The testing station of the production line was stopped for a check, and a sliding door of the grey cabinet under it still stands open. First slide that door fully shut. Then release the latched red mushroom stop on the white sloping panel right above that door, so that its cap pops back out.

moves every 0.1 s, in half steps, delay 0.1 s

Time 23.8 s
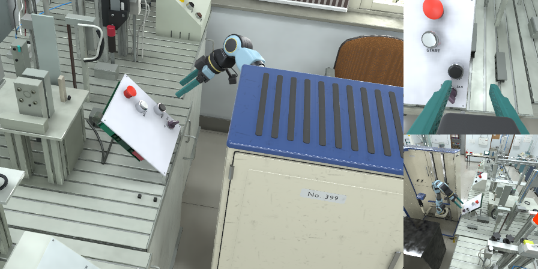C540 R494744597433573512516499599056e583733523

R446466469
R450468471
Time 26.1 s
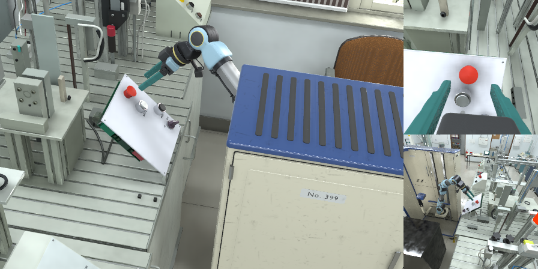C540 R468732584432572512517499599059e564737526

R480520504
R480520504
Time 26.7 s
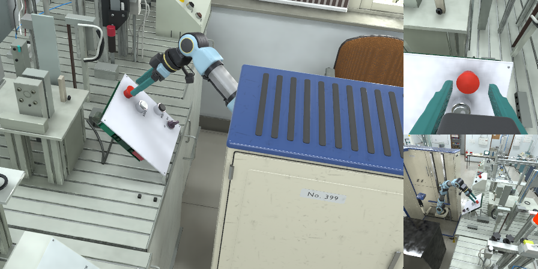C540 R461739586432572512517499599053e561738525

R484516502
R488512502
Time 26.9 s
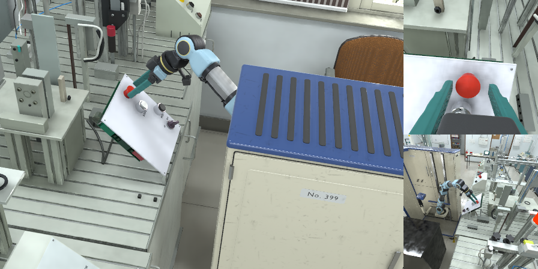C540 R459741586432572512517499599053e561738525

R490508502500500500497
R496504500
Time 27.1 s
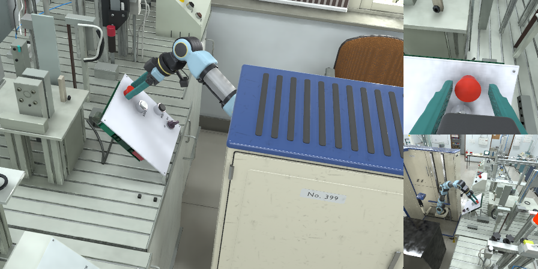C540 R458743586432572512517499599053e560738526

R500500500
hold
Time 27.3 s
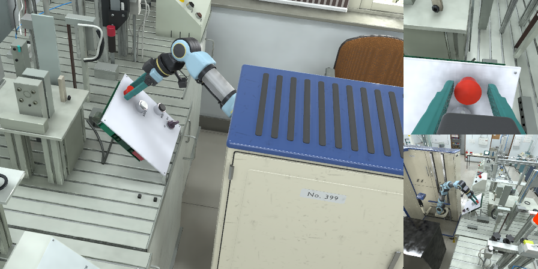C540 R457743586432572512517499599050e560738525

hold
hold
hold
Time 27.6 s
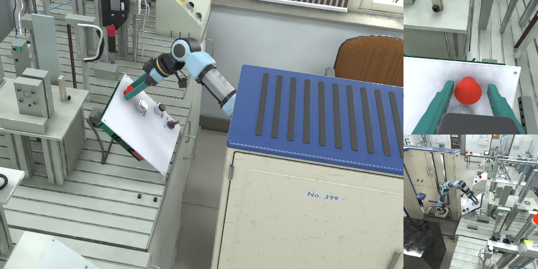C540 R457743586432572512517499599050e560738526

R500500498500500500494
R500500494500500500460
R502498496500500502460
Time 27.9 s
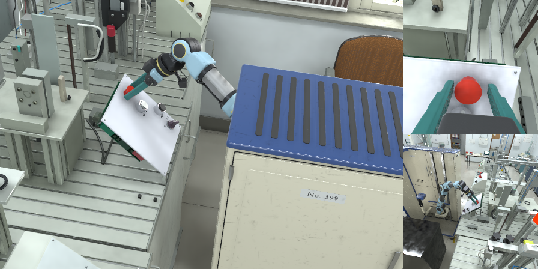C540 R457744586432572512517499599043e560738525

R502498500500500502461
R502498502500500500500
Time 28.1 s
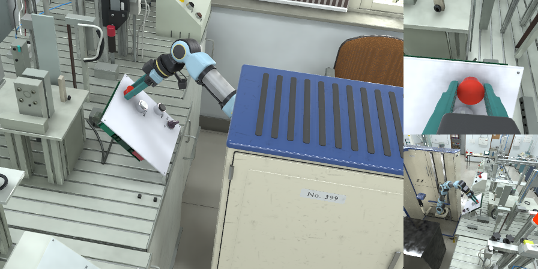C540 R457744585431572512517499599037e561738525

hold
hold
R502498502494506500500
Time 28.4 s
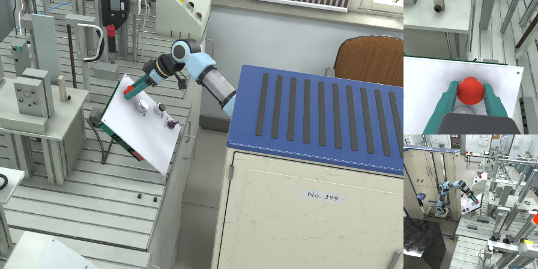C540 R457744585432572512516499599037e561738525

R502498502490512502500
R502498502486516502500
